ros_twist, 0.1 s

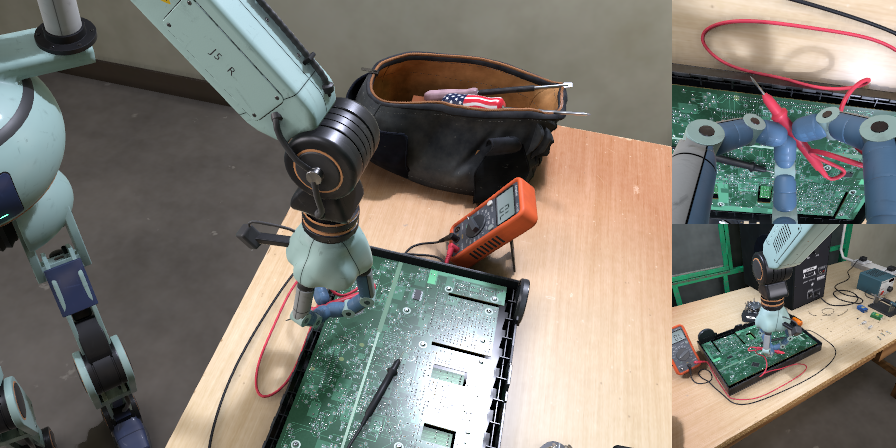R 462 365 76, -1 0 -100, -39 92 0, 3, tips 0 -6 134, 14 8 133, -4 4 135. Camera 906 121 720, -62 35 -70, 47 88 2

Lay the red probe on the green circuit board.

twist: {linear: {x: 0.073, y: 0.076, z: -0.067}, angular: {x: -0.05, y: 0.03, z: 0.72}}
gripper: {position: 0.000}
thumb: {thumb_x: 0.000, thumb_y: 0.000, thumb_z: 0.000}
index: {index_x: -0.010, index_y: -0.010, index_z: 0.000}
middle: {middle_x: 0.010, middle_y: 0.000, middle_z: -0.010}
